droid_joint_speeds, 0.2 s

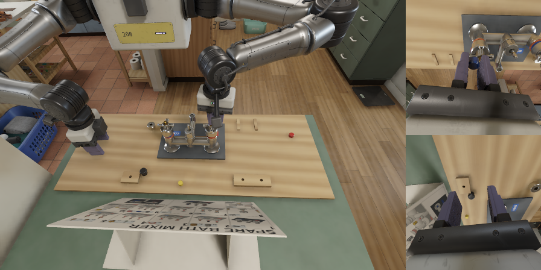R joints 79 32 -86 109 -100 91 -18, 474 -97 1010, 0 0 -100, -100 -8 0, 46. L joints 91 60 -97 128 87 -85 57, 406 256 1046, 0 0 -100, -18 -98 0, 18. Torso joints 389. Base. Camera 816 253 1485, -62 -6 -78, -4 100 -5

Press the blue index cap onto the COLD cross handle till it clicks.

[0.00, 0.00, 0.00, 0.00, 0.00, 0.00, 0.00, 0.52, -0.03, -0.43, 0.07, 0.15, -0.01, -0.06, 0.49, 0.90, 0.000, 0.000, 0.000, 0.00]
